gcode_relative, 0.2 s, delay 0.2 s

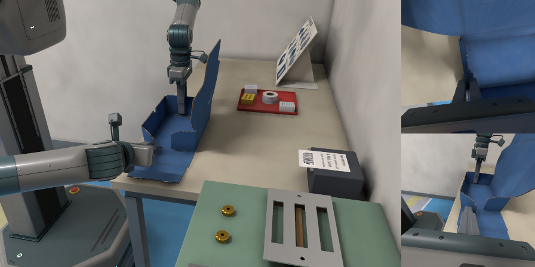R 487 -173 821, -2 91 -42, 100 1 -3, 0. L 517 113 806, 0 0 -100, 0 -100 0, 9. Base. Camera 806 -909 1313, -19 85 -50, 98 21 -1

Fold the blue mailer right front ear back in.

T1 G91 G1 X0.1 Y0.7 Z0.0
T2 G91 G1 X0.3 Y-0.2 Z-0.2 A0.0 B0.0 C0.0 S4.0
